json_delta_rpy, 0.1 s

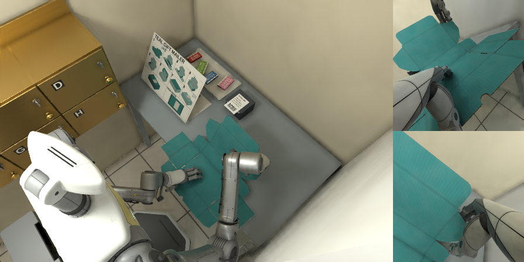R 624 -150 972, -20 1 -98, 98 -2 -20, 49, tips 13 18 134, 25 82 135, 6 84 135, -11 84 131. L 388 40 775, 17 -13 -98, -94 27 -20, 104, tips 6 40 114, 25 -142 112, 7 -146 111, -12 -143 109. Base. Camera 184 -332 2146, 29 37 -89, 76 -64 -2

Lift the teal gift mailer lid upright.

{"right": {"position": {"x": -19.1, "y": -0.5, "z": 6.4}, "rotation": {"roll": -0.2, "pitch": -2.7, "yaw": 0.5}, "grip": 0.46}, "left": {"index": {"index_x": -0.1, "index_y": -1.1, "index_z": -0.3}}}
